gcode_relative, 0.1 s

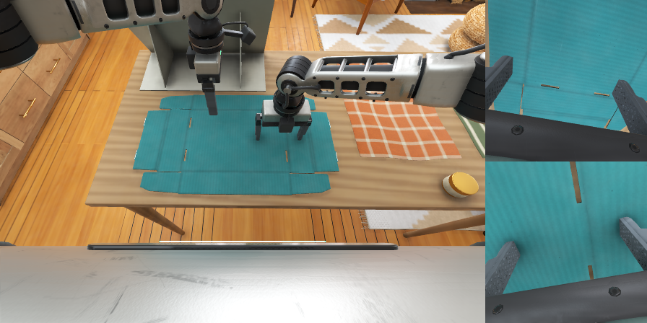R 445 -104 15, 0 0 -100, 1 -100 0, 110. L 500 71 123, -9 0 -100, -100 0 9, 110. Base. Head 0 63. Camera 103 0 522, 45 0 -89, 0 -100 0

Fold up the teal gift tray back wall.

T1 G91 G1 X-3.6 Y-0.1 Z0.1 A0.0 B0.0 C0.0 S110.0
